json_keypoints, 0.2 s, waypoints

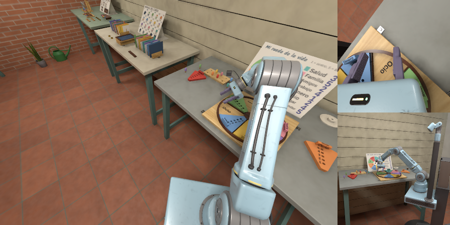R 626 -16 953, -12 71 -69, 99 15 -1, 58. Base. Camera 17 197 1447, 64 11 -76, 16 -99 0
{"arm": {"points": [640.1, -101.7, 1035.9, 587.5, -22.1, 953.3, 664.9, -10.3, 952.5]}, "base": [0.0, 0.0, 0.000]}

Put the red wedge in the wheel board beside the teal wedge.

{"arm": {"points": [684.4, -55.6, 1034.0, 685.3, 41.1, 952.9, 756.4, 8.3, 952.4]}, "base": [-0.2, -0.3, 0.000]}
